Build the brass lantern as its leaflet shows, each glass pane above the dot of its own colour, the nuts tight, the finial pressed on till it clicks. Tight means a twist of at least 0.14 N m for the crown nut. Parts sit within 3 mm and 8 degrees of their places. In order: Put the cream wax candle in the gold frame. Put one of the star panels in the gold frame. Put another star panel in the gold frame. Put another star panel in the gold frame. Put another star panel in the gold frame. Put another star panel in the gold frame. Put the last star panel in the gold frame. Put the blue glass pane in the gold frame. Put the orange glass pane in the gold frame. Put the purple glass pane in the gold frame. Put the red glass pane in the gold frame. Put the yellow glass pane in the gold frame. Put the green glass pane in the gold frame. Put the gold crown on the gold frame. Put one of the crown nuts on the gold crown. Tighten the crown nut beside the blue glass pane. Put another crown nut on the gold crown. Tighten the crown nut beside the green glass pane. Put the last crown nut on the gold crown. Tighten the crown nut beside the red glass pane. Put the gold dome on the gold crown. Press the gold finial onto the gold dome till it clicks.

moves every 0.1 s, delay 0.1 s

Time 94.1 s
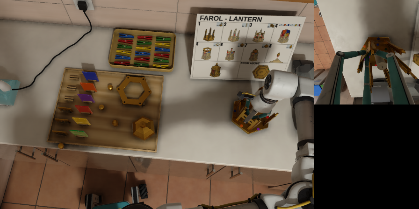C568 R588762343497600498563504578000t500492698i504504698m496504698e582671254

R499515499
R499515499
R499514498
R499514498
R499513498
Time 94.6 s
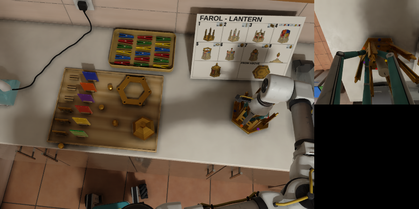C568 R588769343497600498563504578000t500492698i504504698m496504698e582672255

R499512499
R499509499
R499507499
R499505499
R499504499
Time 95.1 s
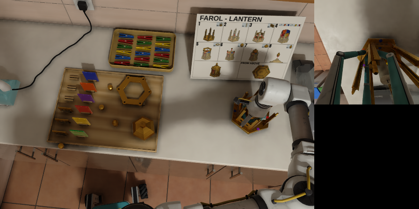C568 R588773343497600498563504578000t500492698i503504698m496504698e581673256

R499503499
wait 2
Rt500507498i493495497m507495497
R499501499t500501500i500500501m500500501
R499500499t500499500i501501500m499500500
R499499499t500499500i501501500m499501500
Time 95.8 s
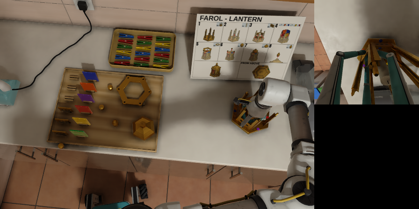C568 R588774343497600498563504578003t500491699i505505699m494505699e581673257

Rt500498499i501501499m498501499
R498496498t500498500i502501500
R498491498t500494500i507503500m495502500
R499486498t500495501i507502501m494502501
R499477499
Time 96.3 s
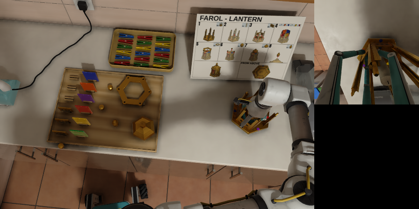C568 R588773343497600498563504578010t500487699i508507699m492506698e581673256

R499470499i503501501m497501501
R499462499
R498457500
R499454499i501500500m499500500
R499453499t500499500
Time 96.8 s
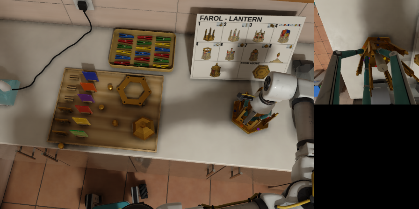C568 R588759343497600498563503578019t500484699i514509700m487508699e582670253

R499452499
R499453499i501500500m499501500
R499457499
R499463498
R499471498
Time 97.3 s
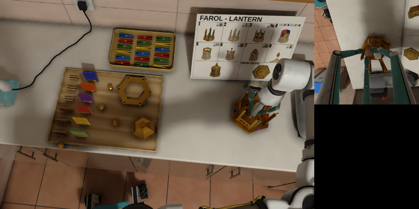C568 R588742344497600498563503578022t500483699i515509700m485509699e582669252

R498479498
R498487499
hold
hold
hold
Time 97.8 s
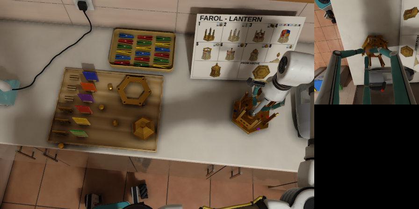C568 R588734343497600498563504578022t500483699i515509700m485509699e582668252

R493498499500503500500
R485498499500506500500t500499500
R473497500500510500500
R462496501501513499500i501501500m499500500
R451495502501517499500
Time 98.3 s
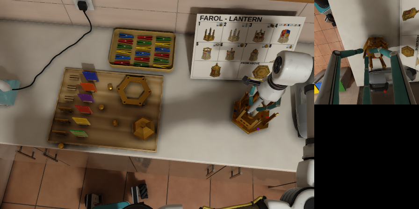C568 R581734344497600498570503571023t500482699i515509700m485509699e582668252

R443494503501521498500t500499500m499501500
R438493504501523499500
R435494505501524499500t500499500i501500500m499501500
R435495505501525499500
R435496504501525499500
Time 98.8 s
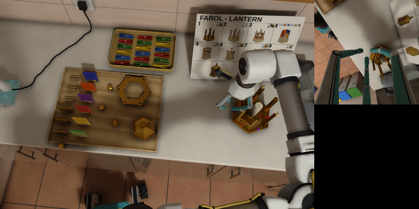C568 R560732345499600501587501549025t500481699i516509700m484510699e582669254

R434499504501525500500
R433501504500525500500t500499500i501501500m499500500
R434503505500525501500
R435503505500525500500e490514537
R435502505500524500500e488512537
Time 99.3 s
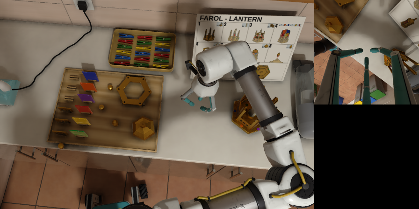C568 R532733347500600501599500511028t500480699i518510700m482510699e578676270

R435502504500524500500t500499500
R434502504500525500500
R434503504500525501500
R434503504500525501500
R435503504500525501500i501501500m499501500
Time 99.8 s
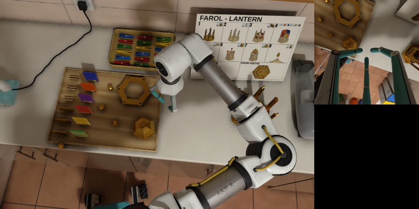C568 R506734347501600501597500476028t500479699i518510700m482510699e568682289

R435503504500525500500
R435503504501525500500
R435503504501524500500
R434503504500524500500t500499500m499500500e461506540
R434504504500525500500e460497539
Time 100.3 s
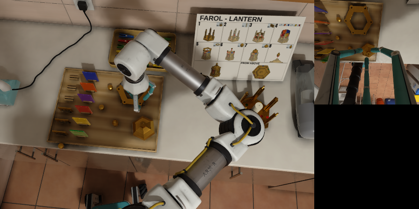C568 R480736348501600501583500444030t500479699i519511700m481511700e552688308

R434504504500525500500e459491537
R435504504501525500500
R435502503501525500500t500499500i501500500m499501500
R435502504501525501500e450497530
R434503504500525501500e450492527
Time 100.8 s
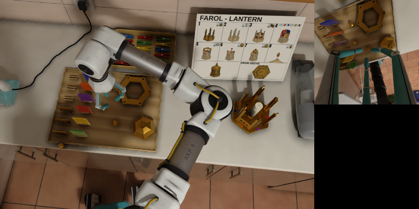C568 R453738348502600501557499418033t500477699i519511700m480512700e531686323

R435504505500524501500e449493524
R435506504500524500500
R435513504501524500500
R436519504501524500500
R438525504501524500500
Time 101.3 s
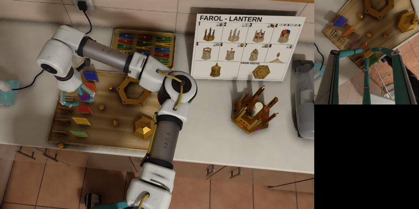C568 R428741348502600500528499404033t500477699i520511700m480512700e512684330

R440527503501523501500
R447527503501520501500
R457525503501516501500
R472521502501511500500
R485518500
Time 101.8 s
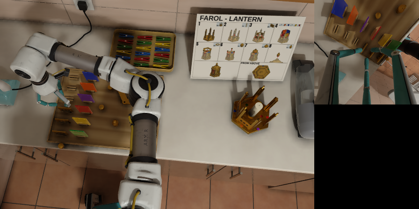C568 R405752349502600499499499400033t500477699i520511700m480512700e490690333

R494511499501503501500
hold
hold
R499499499500500500500
hold
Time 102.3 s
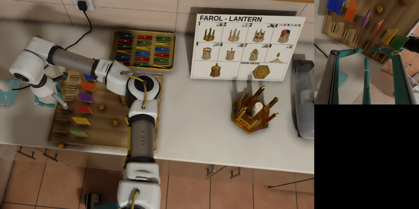C568 R403756349501600500495500400033t500477699i520511700m480512700e487692333

hold
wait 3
R500500498
hold
hold
hold
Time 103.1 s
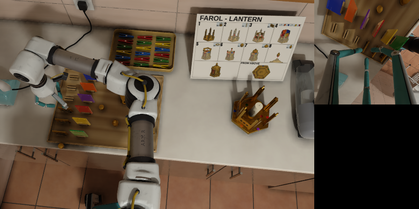C568 R403757349501600500495500400033t500477699i520511700m480512700e487692333

hold
R499503499
R499508499
R498517499
R498523498t500501500i498499499m501499500
R498526498i499500500
R498526499t500502500i499499500m502499500
